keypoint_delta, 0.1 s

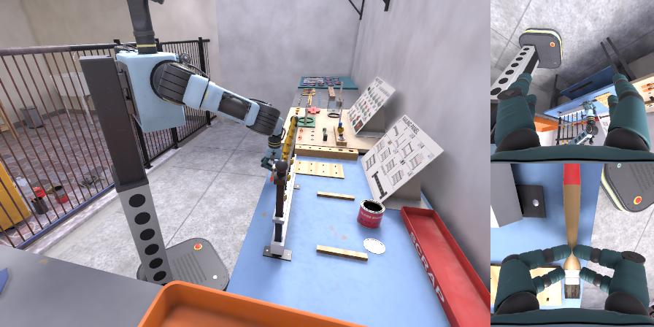R 123 586 1007, 0 100 0, -98 0 21, 1, tips 19 -8 107, 19 8 107, -19 17 108, -19 -17 108. L -309 314 1403, 20 92 -32, 84 0 54, 112, tips 18 66 131, 19 -66 131, -19 -66 131, -19 66 131. Base. Camera 618, -1 47 88, 100 3 0

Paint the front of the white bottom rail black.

R497499493494500500504500501t500509492i500486488m500483486r500518486 L500500500500500500500500500t500500500i500500500m500500500r500500500 B500500500
